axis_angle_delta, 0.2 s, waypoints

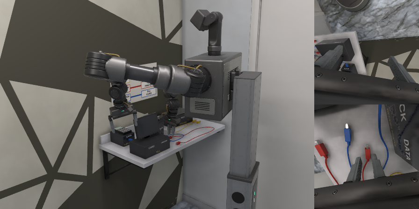R 439 -322 43, 9 -2 -100, 96 -27 9, 24. L 444 214 266, 5 -24 -97, 63 76 -16, 110. Base. Camera -385 1411 784, 45 -85 -27, -89 -46 -3

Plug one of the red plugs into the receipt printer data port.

right position: -0.8 0.0 1.2; rotation: -0.23 -0.97 0.00 7.8
left position: 0.0 0.0 0.0
base: 0.0 0.0 0.0
